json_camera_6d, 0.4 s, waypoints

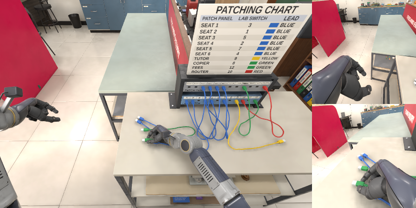R -33 174 740, -71 52 48, -9 -73 67, 2, tips 17 35 125, 16 60 126, 6 43 74, -10 40 66, -22 39 59. L -370 41 550, 45 37 81, 53 62 -58, 15, tips 15 -26 124, 15 -68 126, 6 -43 74, -10 -40 66, -21 -39 60. Base. Head 0 47. Camera 1493, 0 -68 -73
{"right": {"position": [-0.033, 0.174, 0.740], "rotation": [-0.700, -0.435, -0.566, -0.088, -0.734, 0.673], "gripper": 0.002, "thumb": [0.017, 0.035, 0.125], "index": [0.016, 0.060, 0.126], "middle": [0.006, 0.043, 0.074], "ring": [-0.010, 0.040, 0.066], "little": [-0.022, 0.039, 0.059]}, "left": {"position": [-0.370, 0.041, 0.550], "rotation": [0.716, -0.694, -0.080, 0.535, 0.618, -0.577], "gripper": 0.015, "thumb": [0.015, -0.026, 0.124], "index": [0.015, -0.068, 0.126], "middle": [0.006, -0.043, 0.074], "ring": [-0.010, -0.040, 0.066], "little": [-0.021, -0.039, 0.060]}, "base": [0.000, 0.000, 0.000], "head": [-0.001, 0.820]}

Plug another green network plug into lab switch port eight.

{"right": {"position": [-0.034, 0.167, 0.731], "rotation": [-0.704, -0.435, -0.562, -0.092, -0.728, 0.679], "gripper": 0.000, "thumb": [0.018, 0.063, 0.113], "index": [0.021, 0.030, 0.113], "middle": [0.006, 0.043, 0.069], "ring": [-0.010, 0.040, 0.061], "little": [-0.020, 0.040, 0.056]}, "left": {"position": [-0.370, 0.040, 0.551], "rotation": [0.716, -0.694, -0.080, 0.535, 0.618, -0.577], "gripper": 0.015, "thumb": [0.015, -0.025, 0.124], "index": [0.015, -0.068, 0.126], "middle": [0.006, -0.043, 0.075], "ring": [-0.010, -0.040, 0.066], "little": [-0.021, -0.039, 0.060]}, "base": [0.000, 0.000, 0.000], "head": [-0.004, 0.819]}
